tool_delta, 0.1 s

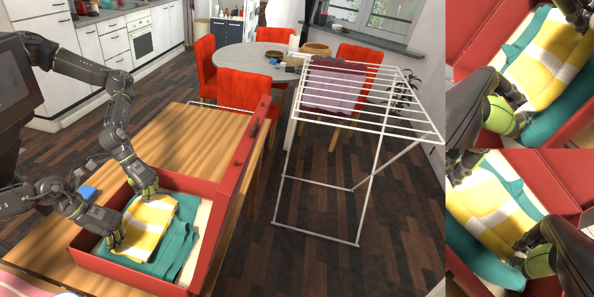R -291 663 466, 2 100 -3, 100 -2 -1, 3, tips 16 36 125, 22 54 127, 2 54 126, -13 49 122, -28 49 109. L -242 668 627, 3 100 3, -84 1 54, 4, tips 17 -29 124, 22 -49 125, 5 -48 126, -13 -48 122, -27 -49 109. Base. Camera 724, 2 59 81, 100 -3 0

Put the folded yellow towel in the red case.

R500500500500500500497t505540479i496473487m502488494r500499499l500501500 L500500499500500500496t503463484i497523488m499512493r500500500l500499500 B500500500
